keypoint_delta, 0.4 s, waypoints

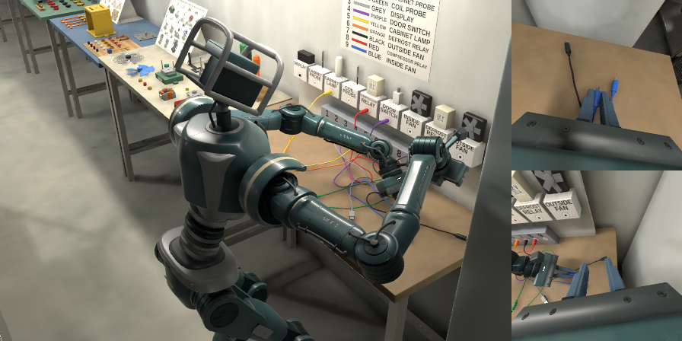R 472 772 1175, 51 71 49, 70 0 -72, 30. L 417 973 1300, 34 71 -61, -88 0 -48, 12. Base. Camera 1021, -2 53 85, 100 4 0

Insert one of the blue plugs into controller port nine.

R500500500 L500493500510499506489499494
